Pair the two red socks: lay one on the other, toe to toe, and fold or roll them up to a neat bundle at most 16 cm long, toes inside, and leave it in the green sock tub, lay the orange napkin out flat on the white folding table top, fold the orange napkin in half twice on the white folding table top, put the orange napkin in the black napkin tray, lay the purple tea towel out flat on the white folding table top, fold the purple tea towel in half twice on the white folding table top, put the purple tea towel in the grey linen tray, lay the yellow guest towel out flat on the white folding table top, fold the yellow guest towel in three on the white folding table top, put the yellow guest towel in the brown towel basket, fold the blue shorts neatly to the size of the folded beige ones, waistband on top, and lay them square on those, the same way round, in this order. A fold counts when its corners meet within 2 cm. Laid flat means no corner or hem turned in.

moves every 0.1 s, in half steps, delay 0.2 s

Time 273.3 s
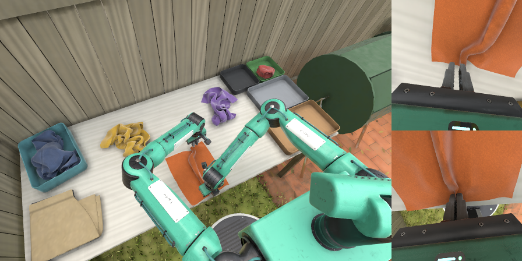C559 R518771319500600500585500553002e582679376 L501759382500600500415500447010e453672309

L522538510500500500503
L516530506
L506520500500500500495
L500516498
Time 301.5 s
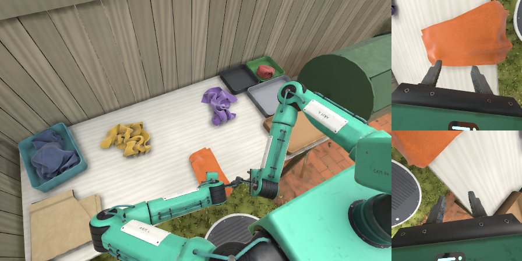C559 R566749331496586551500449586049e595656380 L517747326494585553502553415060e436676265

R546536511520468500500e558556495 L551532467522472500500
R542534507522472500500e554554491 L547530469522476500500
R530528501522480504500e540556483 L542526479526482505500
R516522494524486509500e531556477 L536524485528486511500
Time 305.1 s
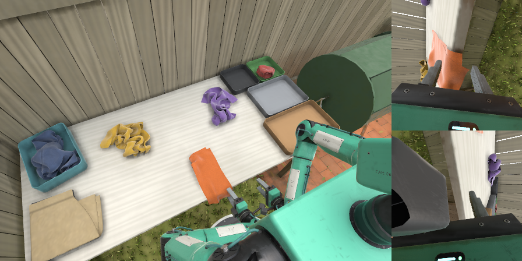C559 R582768330461547580479412542050e626697364 L543773320459537583516593467060e481720256

L508476486
R500498498 L506474484
L506474486500500500492
L504476490
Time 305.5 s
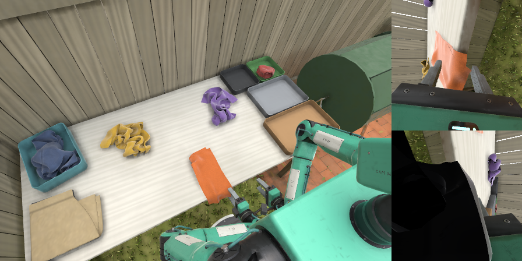C559 R582768330461547580479412542050e626697364 L544769319459537583516593466060e481719256

L504480494500500500487
L502484496
L502486498e500502492
L498494504e500502492
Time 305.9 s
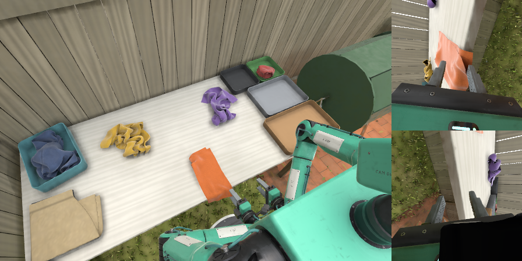C559 R582768330461547580479412542050e626697364 L545765317459538583516593466044e480719255

L496504506502500500495
L494508508
L494506510500500500497
L496506510
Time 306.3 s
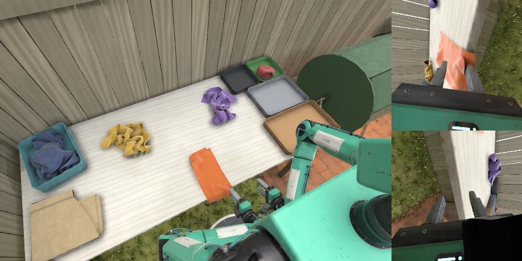C559 R582768330461547580479412542050e626697364 L544765318459537583516593467039e480719254

L496506508
hold
hold
hold
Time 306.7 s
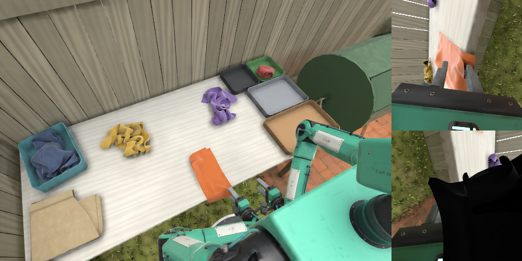C559 R582768331461547580479412542050e626697364 L543766320459537583516593466036e479719255

L500502502500500500494
L498504504500500500488
L498504502
L500504498500500500494
L502504496
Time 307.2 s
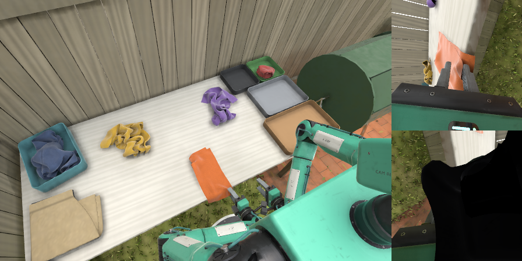C559 R582768330461547580479412542050e626697364 L543767321459537583516593466024e479719255

L502504496500500500494
L502502496
L502502496500500500496
L502504496
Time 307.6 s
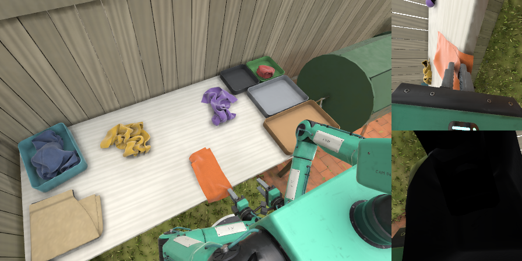C559 R582768330461547580479412542050e626697364 L543768321459538583516593466012e480719255

L502504496500500500495
L502504496
L502504496
L502500496
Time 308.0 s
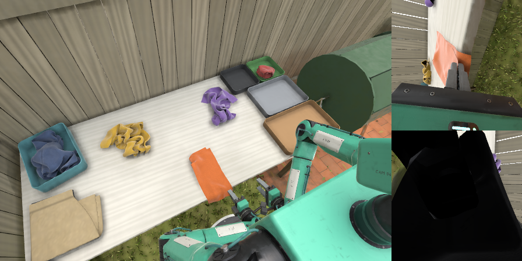C559 R582768330461547580479412542050e626697364 L543769320459538583516593466002e480719255

hold
L500496498
L500496498
hold
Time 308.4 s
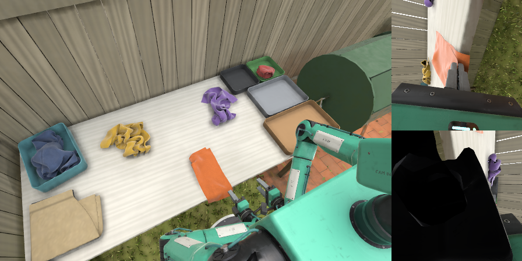C559 R582768330461547580479412542050e626697364 L544769320459538583516593466002e481720254

hold
hold
L492484500494498496500
L484470502486498494500
L480466504482498492500e466484505
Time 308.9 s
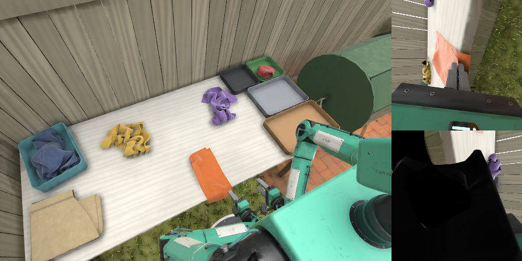C559 R582768330461547580479412542050e626697364 L544769320459538583516593466002e480720254

L482466502482496490500e470484507
L482464502482496490500
R500498498500500500505 L480466502482496492500
R494502496e506504496 L474470501482494492500
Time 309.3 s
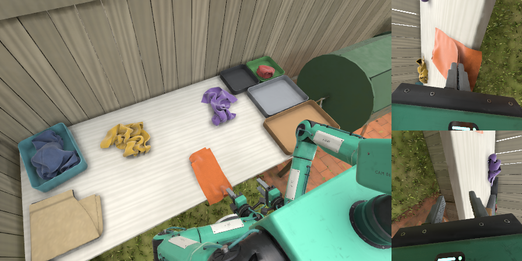C559 R582768330461547580479412542050e626697364 L540762320460549577523587456002e474717255

R486504494502500502504e508510492 L466470503484492490500
R484504494e508512488 L464470501484490490500
R484504494e508512488 L464470499482490490500
R484504494502500500500e508512490 L466472499484490490500
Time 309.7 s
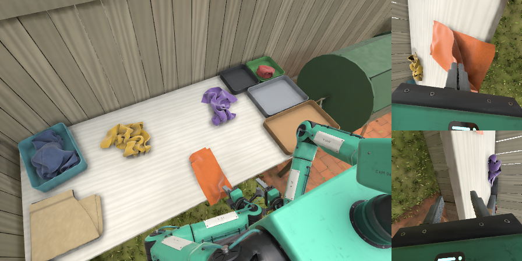C559 R580768330461546580480411541055e627698363 L534756321461562568531579446002e468713254

R484504494502498502500e508512488 L464474499484490490500
R484502494502498502506e508510488 L464474499484492490500
R482502496502500502500e508512486 L464476499482490490500
R466504489502500500500e508522478 L466484497484490490500
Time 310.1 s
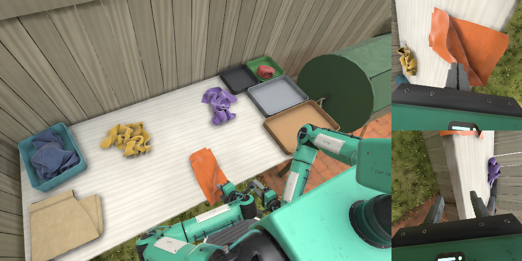C559 R577770329461545580480411540054e629701360 L527750321462573557541569440002e463710253

R448502483502500500497e511530468 L466488495486488488500
R440500481e511534460 L466490497486488488500
R440502479e511534456 L464490497486488488500
R440504479e509534454 L464490497486488488500
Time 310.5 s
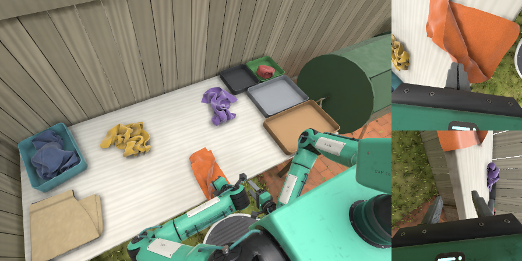C559 R569770327461544581481410539057e631706355 L519746321465582545551557436002e457706251

R442502481e507532452 L464488497486488488500
R442502481e503532450 L466488497486488488500
R446504481e491526458 L470492497486490490500
R466502485 L482496498490494494500
